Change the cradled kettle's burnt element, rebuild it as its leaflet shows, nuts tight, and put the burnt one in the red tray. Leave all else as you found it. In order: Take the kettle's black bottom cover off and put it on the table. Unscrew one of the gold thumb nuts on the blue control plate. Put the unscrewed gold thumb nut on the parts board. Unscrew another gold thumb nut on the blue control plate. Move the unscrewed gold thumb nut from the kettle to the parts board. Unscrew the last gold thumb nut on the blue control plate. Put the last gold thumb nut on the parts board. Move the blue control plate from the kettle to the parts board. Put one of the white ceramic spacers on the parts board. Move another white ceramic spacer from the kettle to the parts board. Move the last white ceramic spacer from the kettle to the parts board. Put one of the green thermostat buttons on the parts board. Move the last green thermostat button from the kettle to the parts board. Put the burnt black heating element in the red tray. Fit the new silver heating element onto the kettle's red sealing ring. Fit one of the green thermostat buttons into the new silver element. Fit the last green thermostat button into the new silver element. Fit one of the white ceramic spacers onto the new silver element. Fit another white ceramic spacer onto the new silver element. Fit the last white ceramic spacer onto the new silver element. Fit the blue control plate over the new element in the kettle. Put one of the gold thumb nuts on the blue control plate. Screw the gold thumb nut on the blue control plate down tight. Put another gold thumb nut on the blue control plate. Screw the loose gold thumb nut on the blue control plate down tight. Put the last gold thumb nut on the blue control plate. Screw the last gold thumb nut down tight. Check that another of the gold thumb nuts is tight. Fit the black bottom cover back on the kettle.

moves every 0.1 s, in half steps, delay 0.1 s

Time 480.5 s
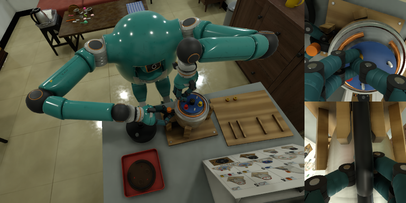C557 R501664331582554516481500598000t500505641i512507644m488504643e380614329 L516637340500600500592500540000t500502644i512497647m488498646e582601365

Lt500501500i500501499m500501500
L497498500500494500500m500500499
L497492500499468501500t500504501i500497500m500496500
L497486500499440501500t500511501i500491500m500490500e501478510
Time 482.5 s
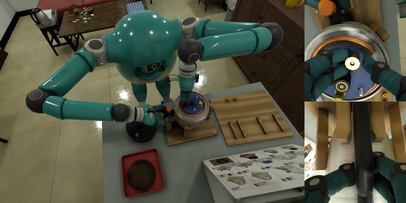C557 R501664331582554516481500598000t500505641i512507644m488504643e380614329 L516641341499600494509506599017t500517645i512483646m488484647e586597370

Lt500496500i500504500m500506500
hold
Lt500496500i500504500
Lt500496500i500499500m500501499
Lt500497499i500503499m500504498
Lt500491496i500508497m500509496
Lt500487494i500513495m500513495
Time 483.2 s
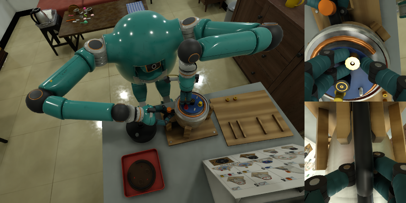C557 R501664331582554516481500598000t500505641i512506644m488504643e380614329 L517641341499600494509506599011t500514646i512485647m488487647e586597370

Lt500487494
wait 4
L494500500t500484492i500514494m500513494
L494500500500504500500t500473484i500523489m500522489
L493500501500522500500t500466477i500529484m500528484e500500500
Rm500477487 L493500501500544500500
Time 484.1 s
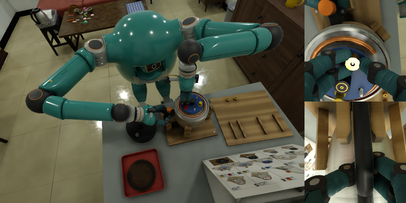C557 R501664331582554516481500598000t500505641i512506644m488504643e380614329 L516642341499600494510506599006t500512644i512487646m488490646e586597370

L493500501500556500500
L491500503501554501500i500529484m500527485
L491500503501534501500i500528485m500527485
Ri500477487
